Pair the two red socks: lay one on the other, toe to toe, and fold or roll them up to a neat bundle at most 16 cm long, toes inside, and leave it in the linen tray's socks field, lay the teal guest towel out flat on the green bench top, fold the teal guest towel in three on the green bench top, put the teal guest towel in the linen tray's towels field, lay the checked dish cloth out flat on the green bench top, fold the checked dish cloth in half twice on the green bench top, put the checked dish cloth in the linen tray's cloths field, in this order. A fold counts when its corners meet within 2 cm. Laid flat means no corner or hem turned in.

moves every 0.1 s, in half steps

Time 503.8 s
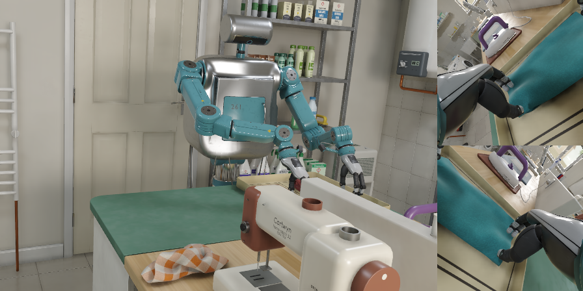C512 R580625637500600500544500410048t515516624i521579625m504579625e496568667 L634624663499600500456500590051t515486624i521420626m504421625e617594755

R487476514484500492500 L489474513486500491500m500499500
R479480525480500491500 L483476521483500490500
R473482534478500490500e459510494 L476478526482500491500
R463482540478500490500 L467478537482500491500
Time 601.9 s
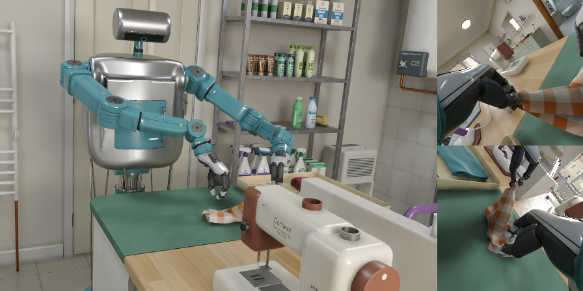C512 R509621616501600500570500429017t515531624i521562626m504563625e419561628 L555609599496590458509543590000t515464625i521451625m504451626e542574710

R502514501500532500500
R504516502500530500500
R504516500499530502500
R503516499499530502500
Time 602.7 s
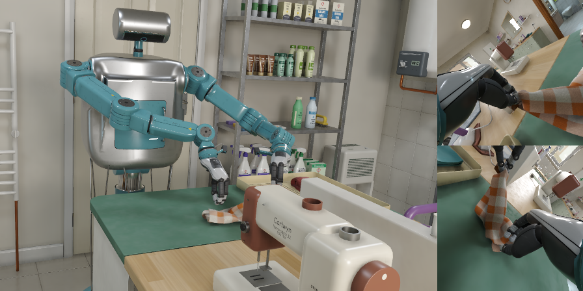C512 R510626616501600500545500411017t515531624i521562626m504563625e426563637 L555609599496590458509543590000t515464625i521451625m504451626e542574710

R502512501
R504522502500502500500
R503524504
R501524503499500502500
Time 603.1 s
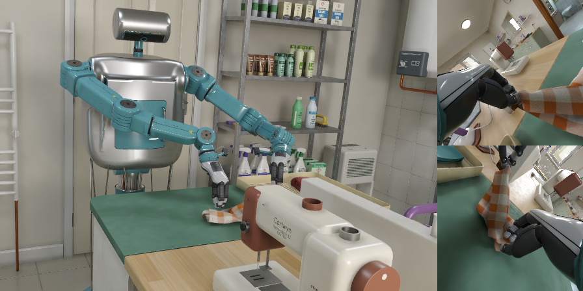C512 R511629616501600500544500410017t515531624i521562626m504563625e427565640 L555609599496590458509543590000t515464625i521451625m504451626e542574710

R501524503
R499524502e501520516
hold
R500506500
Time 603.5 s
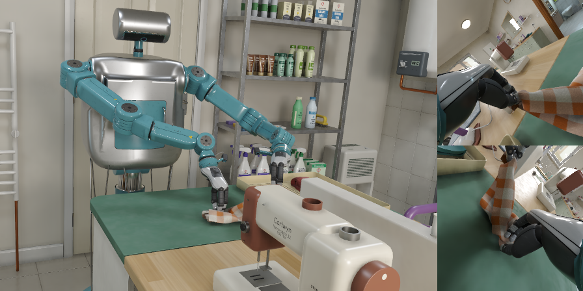C512 R511634617500600500545500411017t515531624i521562626m504563625e428568643 L555609599496590458509543590000t515464625i521451625m504451626e542574710

R500500500
hold
hold
hold
R500502500
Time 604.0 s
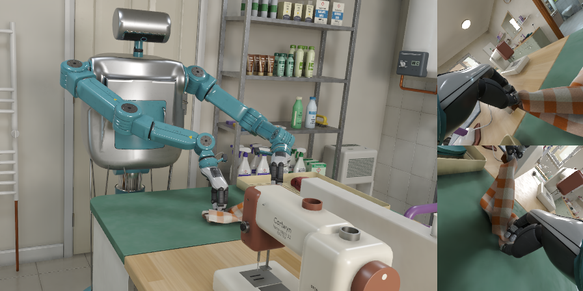C512 R511634617500600500545500411017t515531624i521562626m504563625e428568643 L555609599496590458509543590000t515464625i521451625m504451626e542574710

R500504500
R500506500
R498506499
R498506499
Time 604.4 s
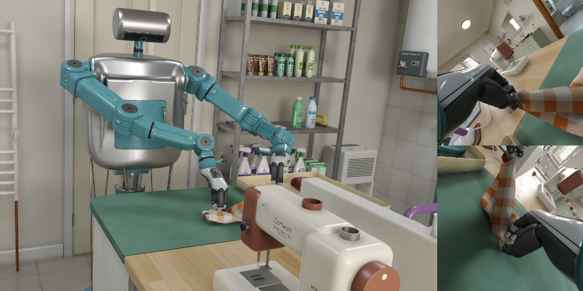C512 R511635617500600500545500411016t515531624i521562626m504563625e428568643 L555609600496590458509543590000t515464625i521451625m504451626e542574710

Ri499501499
R498504499
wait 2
Ri500501501
hold
R498504499t500505500i501497501m500496501
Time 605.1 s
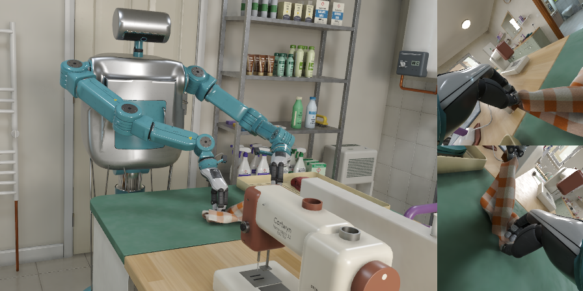C512 R511635617500600500545500411017t515531624i521562625m504563625e428568643 L555609600496590458509543590000t515464625i521451625m504451626e542574710

Ri501496500
R498506499t500505500i500495500m500495500
Rt500505500i500495500m500495500
Rt500505500i500495500m500495500
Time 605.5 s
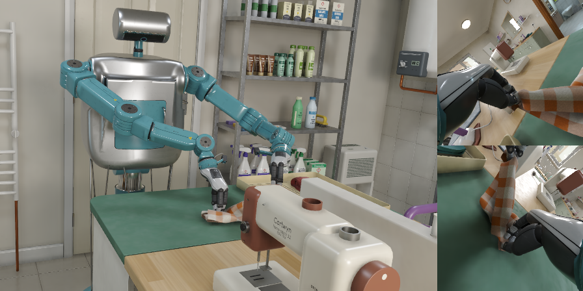C512 R510635616500600499545499411006t515536625i521558625m504558625e428568643 L555609599496590458509543590000t515464625i521451625m504451626e542574710

Rt500505500i500495500m500495500
Rt500505500i500494500m500495500
Rt500507500i500494500m500495500
Rt500508499i500493498m500499499
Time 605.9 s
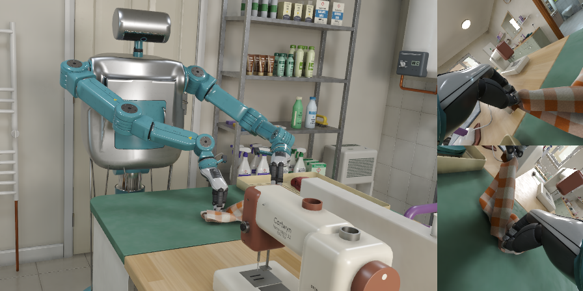C512 R510635616500600499545499411000t515539626i521552626m504554626e428568643 L554609600496590458509543590000t515464625i521451625m504451626e542574710

R499506502t500508499i500494498m500500499
Rt500510496i499495498m500496498
Rt501515494i499494497m501493498
Rt502522492i499490496m501490497
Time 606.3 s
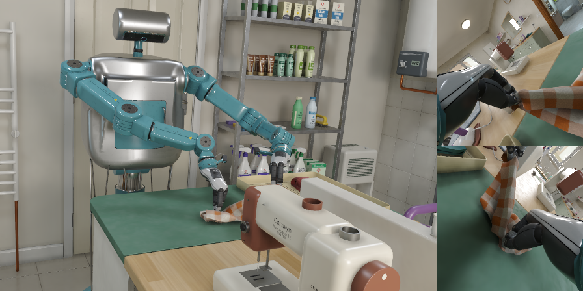C512 R510635616500600500545500411000t515540625i521545624m504553625e428568643 L555609600496590458509543590000t515464625i521451625m504451626e542574710

hold
hold
R499504502t503515495i497495498
hold
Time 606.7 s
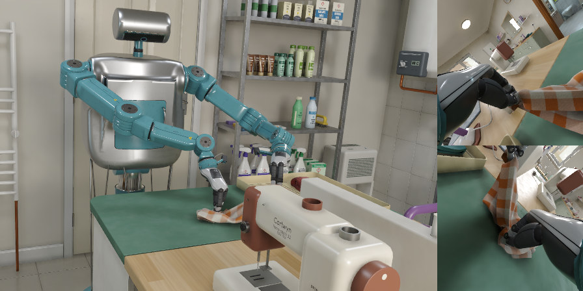C512 R510635617500600500545500411000t513548624i523543623m504550625e428568643 L554609600496590458509543590000t515464625i521451625m504451626e542574710

R498506499t503513495
Rt504514495i497493497m500493498
hold
Ri498492496
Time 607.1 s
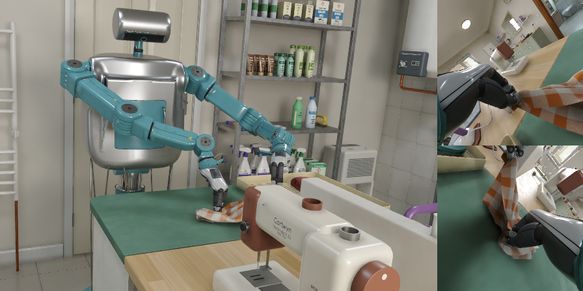C512 R510635616500600500545500411000t511548624i520545624m504548625e428568643 L555609600496590458509543590000t515464625i521451625m504451626e542574710

hold
hold
R498496504
R498486504502502501500
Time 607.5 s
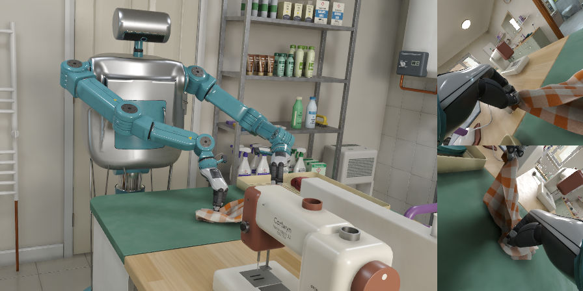C512 R510634617500600500545500411000t510548624i518546624m503548626e428568643 L555609600496590458509543590000t515464625i521451625m504451626e542574710

R497478501 L500500500
R497472501
R495470502498494499500
R491466500497486496500
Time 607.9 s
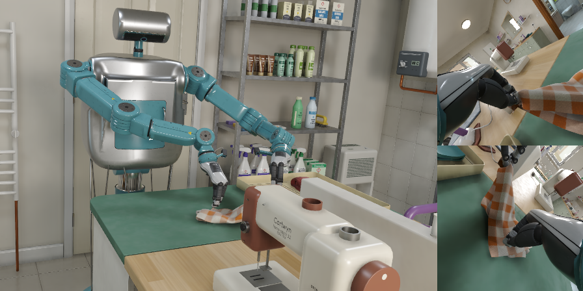C512 R510629617500600500546500411000t510548624i518545624m503548626e426567639 L555609600496590457509543590000t515464625i521451625m504451626e542574710

R485464495497482496500
R482464491496482498500t505495501i503505502m501502500
R481462489496484498500
R484460488498484499500
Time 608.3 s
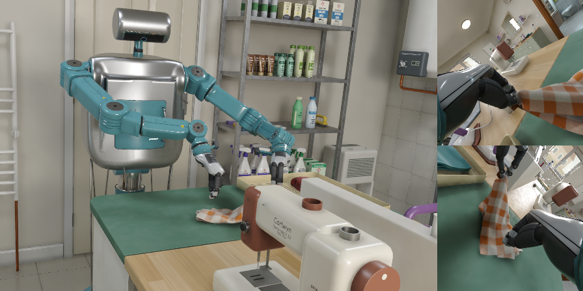C512 R506621616502600497557496418000t511547623i520546624m504550626e418565629 L555609600496590457509543590000t515464625i521451625m504451626e542574710

R490474493498490499500t504497501i501503501
Rt504500500i500501500m500499499
Rt504501500i500501500
Rt504503499i500500499m500498499
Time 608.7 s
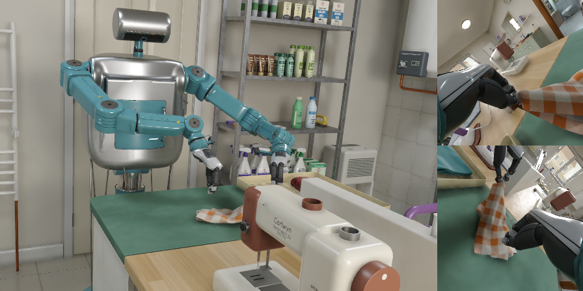C512 R505617615503600496560495420000t512548623i521546624m504550625e416564626 L555609600496590458509543590000t515464625i521451625m504451626e542574710

Rt504505498i500499499m500497498
Rt504506498i500498500
Rt504507497i500497499
hold
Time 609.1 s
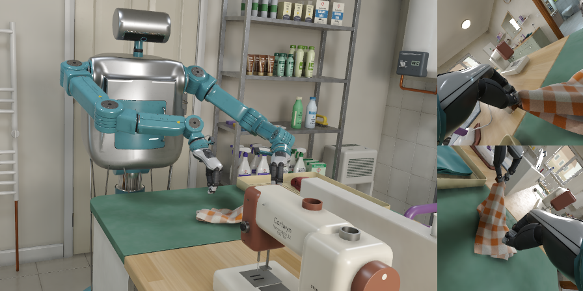C512 R505618615503600496560495420000t512549623i521546624m504550625e416564627 L555609600496590458509543590000t515464625i521451625m504451626e542574710

Rt503497501i500503501m501500500
Rt503499501i500503501
Rt503500500m500499500
Rt503501500i500502500
Rt503500500
Ri500503501
Rt503499501m501500500
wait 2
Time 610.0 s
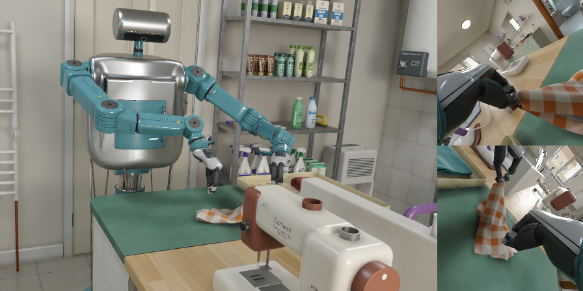C512 R505618615503600496560495420000t512547623i521546624m504550625e416564627 L555609600496590458509543590000t515464625i521451625m504451626e542574710

Rt503498501i500503501
Ri500504501
hold
Ri500503501
hold
hold
Rt503500500
Ri500502500
hold
hold
Ri500503501
hold
hold
Rt504501500i500502500m500499499
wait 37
R507506508502486501500t503499500i501504501m500501500
R515510516504474502500t503490502i501511503m499508501
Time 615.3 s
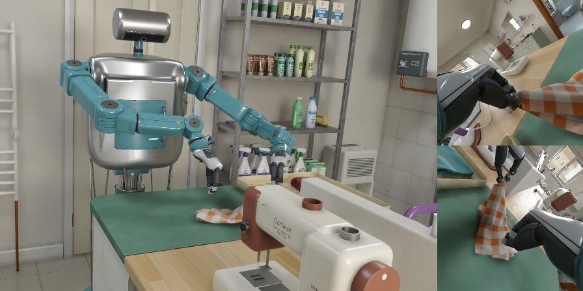C512 R506618615503600497563496423000t512547623i520545624m504550625e416564627 L555609600496590458509543590000t515464625i521451625m504451626e542574710

R517512519503468504500t504483502i501521503m500513501
R516514521503468504500t504482502i502524502m500517501
R515514516505468504500t503482501i501518500m500513500
R515512511504470502500i500509499
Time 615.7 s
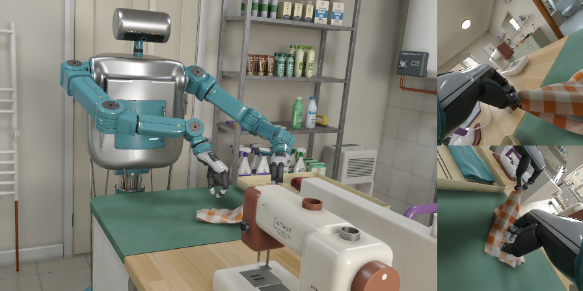C512 R509621620500600500580500440022t516530625i522566626m504566626e416565627 L555609600496590458509543590000t515464625i521451625m504451626e542574710

R514512509502472501500
R511514510502476501500
R509516509500478500500
R510516507501478498500
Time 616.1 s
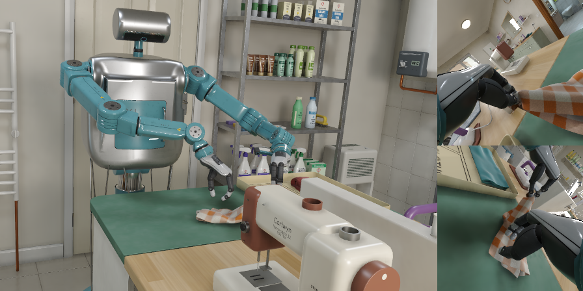C512 R512624621500600500590501456030t515524625i522569626m504570626e417565629 L555609600496590458509543590000t515464625i521451625m504451626e542574710

R508518506501478498500
R508518506500478500500
R507518503500478500500
R506516501500480500500
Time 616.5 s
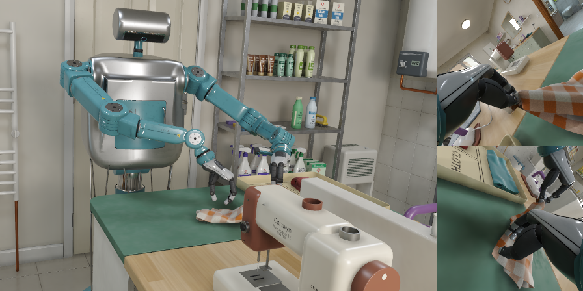C512 R513628623500600501596500471030t515524625i522569626m504570626e419567631 L555609600496590458509543590000t515464625i521451625m504451626e542574710

R502510501500488500500
hold
R500500500
hold
R500502500
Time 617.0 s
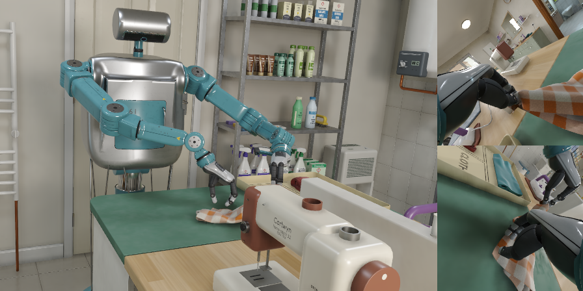C512 R514629623500600501597500477030t515524625i522569626m504570626e419567631 L555609600496590458509543590000t515464625i521451625m504451626e542574710

R499510497
R497518496
R499522497
R500520496498500499500
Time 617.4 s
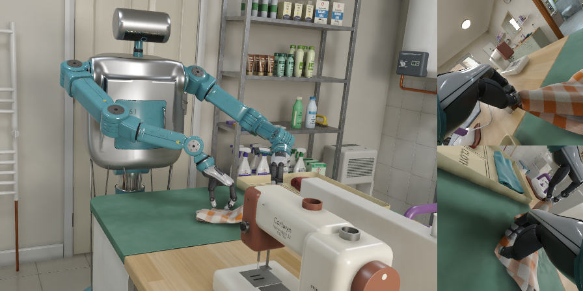C512 R513632622500600501597500477031t515524625i522569626m504570626e419568632 L555609600496590458509543590000t515464625i521451625m504451626e542574710

R499512497
hold
hold
hold
R500502500
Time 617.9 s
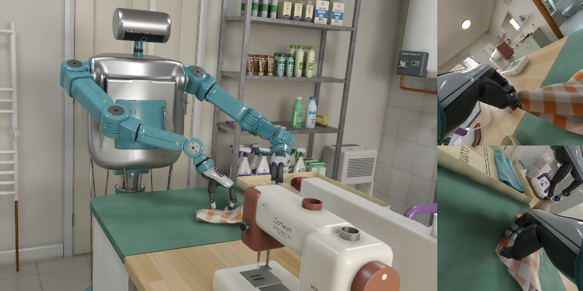C512 R513634622500600500597500477031t515524625i522569626m504570626e419569633 L555609600496590458509543590000t515464625i521451625m504451626e542574710

R500504500
R500506500
R500506500
R500508500
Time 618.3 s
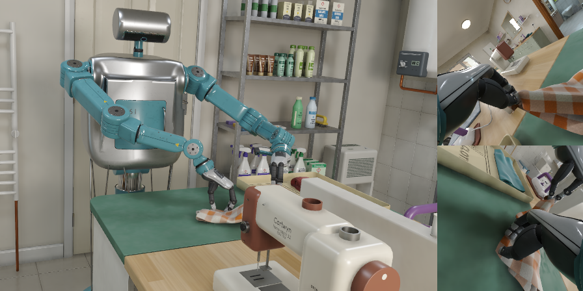C512 R513635622500600500597500476030t515524625i522569626m504569626e420569633 L555609600496590458509543590000t515464625i521451625m504451626e542574710

R500508500
R500508500m500501500
hold
Ri499501500
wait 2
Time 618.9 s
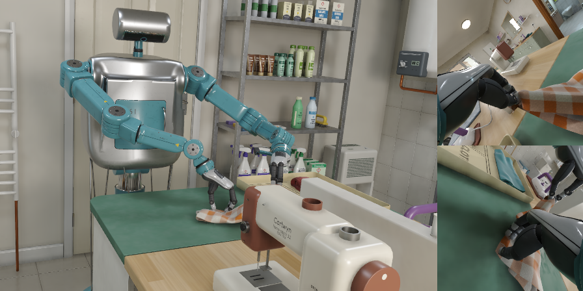C512 R514635622500600500597500477031t515523625i521569626m504570625e420570634 L554609600496590458509543590000t515464625i521451625m504451626e542574710

Rt500503500i500498500m500499500
Rt500506500i500494500m500495500
hold
R498506499t500507500i500494500m500495500
Rt501506500i501494500m500495500
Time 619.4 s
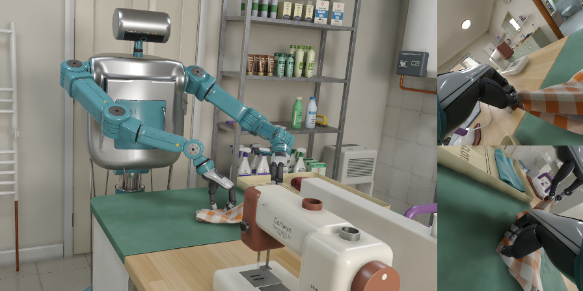C512 R513635622500600500597500477021t514528625i521563626m504565625e420570634 L554609600496590458509543590000t515464625i521451625m504451626e542574710

Rt501506500i501494500m500495500
Rt501507500i500494500m500495500
Rt500507500i500493500m500495500
Rt500507499i500493499m500495500
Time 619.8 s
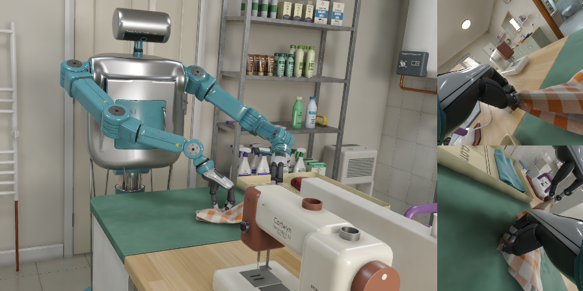C512 R514635622500600500597500477010t515533625i521557626m504559625e420570634 L554609600496590458509543590000t515464625i521451625m504451626e542574710

Rt500508499i500492499m500495500
Rt501508499i500492499m500495500
Rm500495500
Rt501502499i499494498m500494499
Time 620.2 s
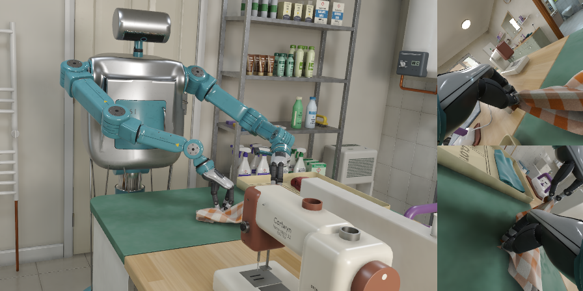C512 R514635622500600500597500477001t514537625i522552626m504554626e420570634 L554609600496590458509543590000t515464625i521451625m504451626e542574710

Ri499497499m500494500
Rm500495500
Rt501505499m500500499
Rt502509498i499495498m501500499
Rt502513496i499493497m501499498
R498508499t502514496i499491497m501497499
